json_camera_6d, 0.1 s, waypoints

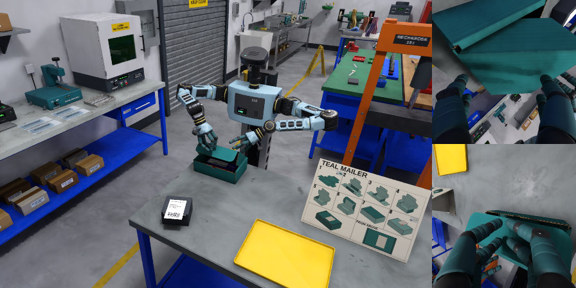R -26 18 1451, 38 91 18, -81 23 54, 4, tips 19 -10 131, 19 10 131, -19 12 132, -19 -10 131. L 113 21 1565, -84 52 16, -33 -26 -91, 112, tips 19 67 131, 19 -66 131, -19 -66 131, -19 66 131. Base. Camera 950, 2 -86 -51
{"right": {"position": [-0.026, 0.018, 1.451], "rotation": [-0.449, 0.355, -0.820, -0.807, 0.234, 0.543], "gripper": 0.004, "thumb": [0.019, -0.010, 0.131], "index": [0.019, 0.010, 0.131], "middle": [-0.019, 0.012, 0.132], "ring": [-0.019, -0.010, 0.131]}, "left": {"position": [0.113, 0.021, 1.565], "rotation": [0.433, 0.812, -0.390, -0.334, -0.257, -0.907], "gripper": 0.112, "thumb": [0.019, 0.067, 0.131], "index": [0.019, -0.066, 0.131], "middle": [-0.019, -0.066, 0.131], "ring": [-0.019, 0.066, 0.131]}, "base": [0.000, 0.000, 0.000]}

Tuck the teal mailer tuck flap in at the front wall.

{"right": {"position": [-0.026, 0.018, 1.451], "rotation": [-0.453, 0.350, -0.820, -0.806, 0.233, 0.545], "gripper": 0.004, "thumb": [0.019, -0.010, 0.131], "index": [0.019, 0.010, 0.131], "middle": [-0.019, 0.016, 0.132], "ring": [-0.019, -0.010, 0.131]}, "left": {"position": [0.048, 0.008, 1.593], "rotation": [0.422, 0.820, -0.387, -0.318, -0.266, -0.910], "gripper": 0.112, "thumb": [0.019, 0.067, 0.131], "index": [0.019, -0.067, 0.131], "middle": [-0.019, -0.066, 0.130], "ring": [-0.019, 0.066, 0.131]}, "base": [0.000, 0.000, 0.000]}
